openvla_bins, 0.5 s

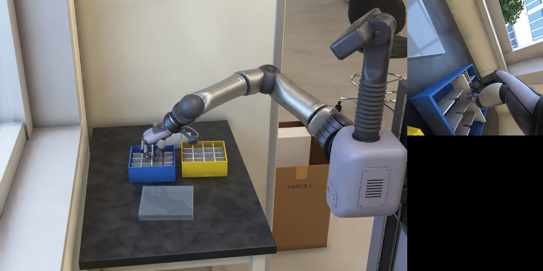R -150 63 1662, -14 77 62, -97 0 -23, 0, tips 14 35 104, 20 44 105, 6 43 105, -8 36 46. Base. Camera 845, 0 -90 -44

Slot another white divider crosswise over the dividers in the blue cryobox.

129 134 131 128 128 128 0 128 128 128 128 128 128 128 128 128 128 128 128 128 128 128
